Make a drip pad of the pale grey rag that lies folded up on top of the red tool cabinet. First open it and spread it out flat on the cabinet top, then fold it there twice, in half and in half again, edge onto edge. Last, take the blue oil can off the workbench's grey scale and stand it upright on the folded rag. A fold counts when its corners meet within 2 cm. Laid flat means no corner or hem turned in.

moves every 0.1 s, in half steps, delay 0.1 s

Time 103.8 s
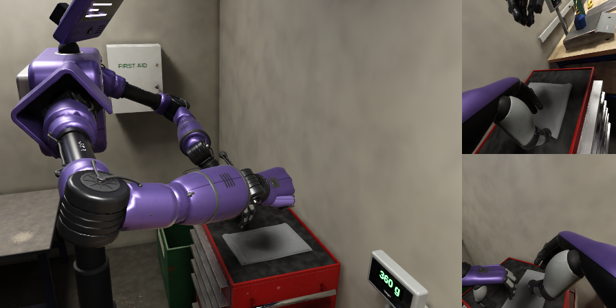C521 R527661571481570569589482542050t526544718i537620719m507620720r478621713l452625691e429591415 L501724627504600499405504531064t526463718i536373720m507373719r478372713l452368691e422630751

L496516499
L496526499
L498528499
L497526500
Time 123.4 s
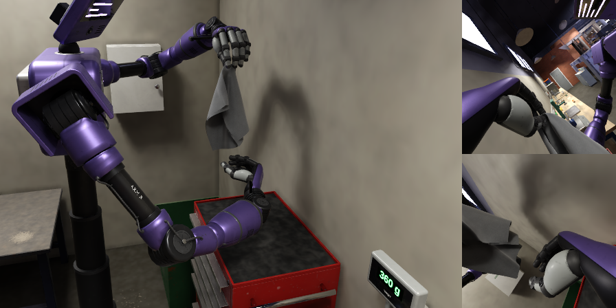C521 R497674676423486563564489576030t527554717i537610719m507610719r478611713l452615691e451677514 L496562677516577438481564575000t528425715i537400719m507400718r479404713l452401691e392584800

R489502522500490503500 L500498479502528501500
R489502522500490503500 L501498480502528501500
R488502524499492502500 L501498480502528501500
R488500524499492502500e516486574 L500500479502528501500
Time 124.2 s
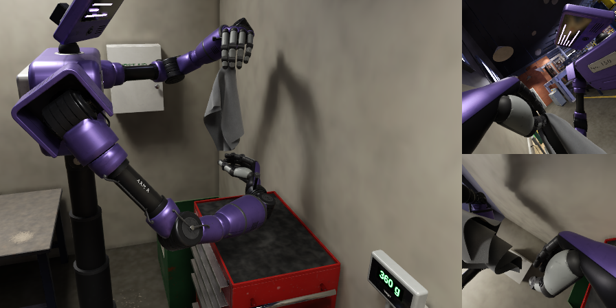C521 R493676684416482551553492584030t527554717i537610719m507610719r478611713l452615691e454676530 L496563670492577437510564576000t528425715i537400719m507400718r479404713l452401691e413585782

hold
hold
hold
hold
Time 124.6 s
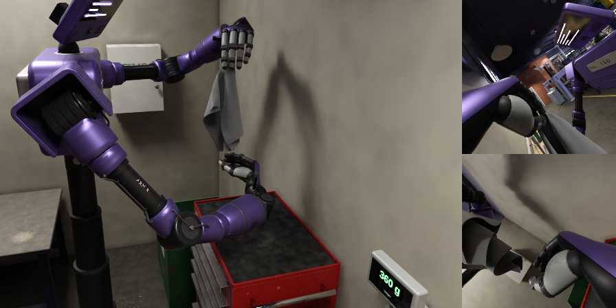C521 R493675684416483552554492584030t527554717i537610719m507610719r478611713l452615691e454676530 L495562670492577437510563577000t528425715i537400719m507400718r479404713l452401691e413584782

hold
hold
hold
hold
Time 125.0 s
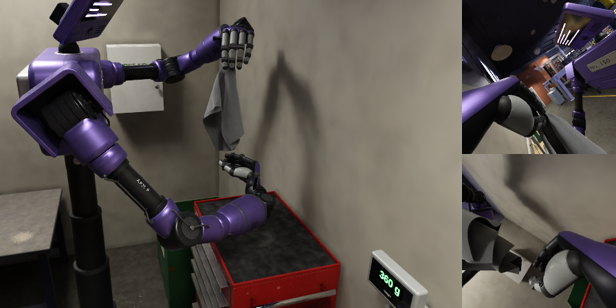C521 R493675684416483552554492584030t527554717i537610719m507610719r478611713l452615691e454676530 L495562670492577437510563577000t528425715i537400719m507400718r479404713l452401691e413584782

hold
hold
hold
hold
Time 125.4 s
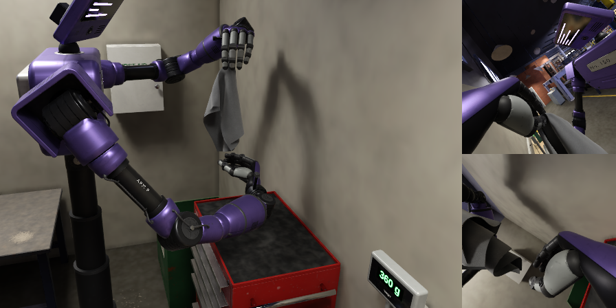C521 R493675684416483552554492584030t527554717i537610719m507610719r478611713l452615691e454676530 L495563670492577437510563577000t528425715i537400719m507400718r479404713l452401691e413584782

hold
hold
hold
hold
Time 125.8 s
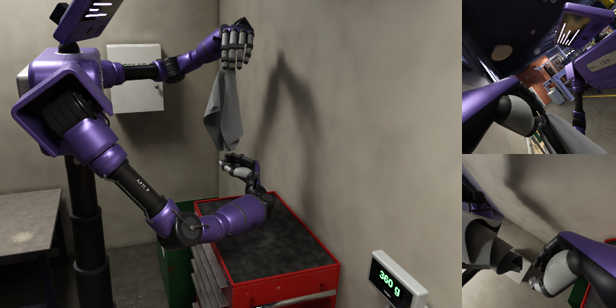C521 R493675684416483552554492584030t527554717i537610719m507610719r478611713l452615691e454676530 L495563670492577437510563577000t528425715i537400719m507400718r479404713l452401691e413584782

hold
hold
hold
hold
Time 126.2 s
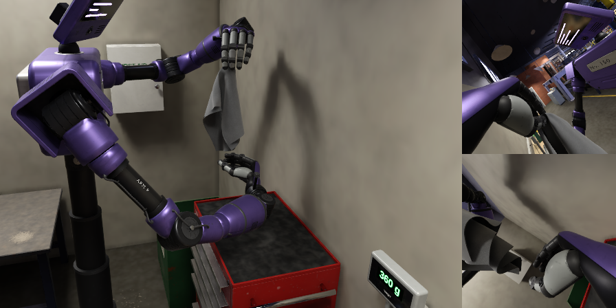C521 R493675684416483552554492584030t527554717i537610719m507610719r478611713l452615691e454676530 L495563670492577437510563577000t528425715i537400719m507400718r479404713l452401691e413584782

hold
hold
hold
hold
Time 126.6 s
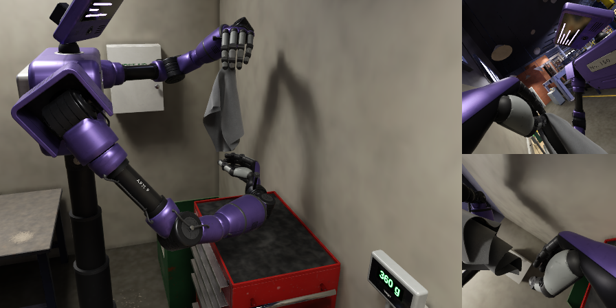C521 R493675684416483552554492584030t527554717i537610719m507610719r478611713l452615691e454676530 L495563670492577437510563577000t528425715i537400719m507400718r479404713l452401691e413584782

hold
hold
hold
hold
